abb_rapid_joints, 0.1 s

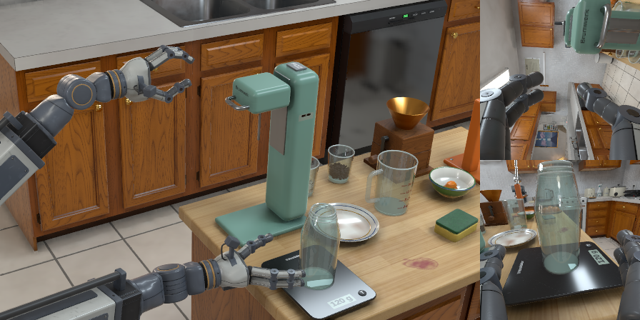R joints -14 81 34 -111 -24 -157, 728 -97 979, 99 -14 0, -14 -99 0, 126, tips 0 -75 145, 12 74 146, -12 74 146. L joints 8 123 25 14 -33 -12, 666 221 1291, 100 0 0, 0 0 -100, 39, tips 0 29 145, 12 -27 147, -12 -27 147. Torso joints 542. Camera -50 -1140 1930, 47 74 -49, 85 -52 4
T_ROB_R: MoveAbsJ [-13.9,81.0,34.3,-110.9,-23.8,-157.2], vmax, fine, tool0;
T_ROB_R: g_MoveTo 126.1;
T_ROB_R: Set_thumb [0.0,-75.3,145.5];
T_ROB_R: Set_index [11.5,74.2,146.4];
T_ROB_R: Set_middle [-11.5,74.0,146.3];
T_ROB_L: MoveAbsJ [7.7,122.7,24.7,13.8,-33.4,-11.7], vmax, fine, tool0;
T_ROB_L: g_MoveTo 39.4;
T_ROB_L: Set_thumb [0.0,29.1,145.4];
T_ROB_L: Set_index [11.5,-27.4,146.7];
T_ROB_L: Set_middle [-11.5,-27.3,146.5];
Set_torso [541.9];

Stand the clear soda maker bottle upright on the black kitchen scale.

T_ROB_R: MoveAbsJ [-14.7,80.7,20.4,-110.7,-24.7,-157.3], vmax, fine, tool0;
T_ROB_R: Set_thumb [0.0,-74.8,145.5];
T_ROB_R: Set_index [11.5,73.7,146.3];
T_ROB_R: Set_middle [-11.5,73.9,146.3];
T_ROB_L: g_MoveTo 39.9;
T_ROB_L: Set_thumb [0.0,29.3,145.4];
T_ROB_L: Set_index [11.5,-28.1,146.6];
T_ROB_L: Set_middle [-11.5,-28.0,146.4];
